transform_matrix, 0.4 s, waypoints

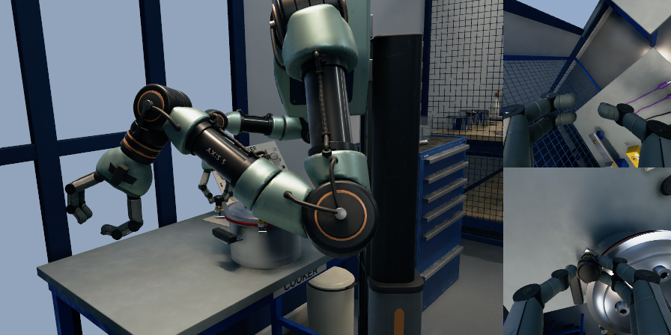R 323 -341 193, 0 0 -100, -82 -58 0, 27, tips 0 -22 146, 12 23 147, -12 22 147. L 437 281 320, 58 0 -81, -81 0 -58, 25, tips 0 22 130, 12 -20 131, -12 -20 130. Base. Camera 116 968 556, 7 -98 -20, -100 -7 -4
right matrix: 0.579 -0.815 0.003 0.323 -0.815 -0.579 0.000 -0.341 0.002 -0.002 -1.000 0.193; gripper: 0.027; thumb: 0.000 -0.022 0.146; index: 0.012 0.023 0.147; middle: -0.012 0.022 0.147
left matrix: -0.003 -0.814 0.581 0.437 -1.000 0.002 -0.002 0.281 0.000 -0.581 -0.814 0.320; gripper: 0.025; thumb: 0.000 0.022 0.130; index: 0.012 -0.020 0.131; middle: -0.012 -0.020 0.130
base: 0.000 0.000 0.000

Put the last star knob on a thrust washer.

right matrix: 0.756 -0.655 0.000 0.323 -0.655 -0.756 0.000 -0.341 0.000 0.000 -1.000 0.193; gripper: 0.037; thumb: 0.000 -0.027 0.146; index: 0.012 0.029 0.147; middle: -0.012 0.027 0.147
left matrix: -0.003 -0.813 0.582 0.438 -1.000 0.002 -0.003 0.281 0.001 -0.582 -0.814 0.319; index: 0.012 -0.021 0.130
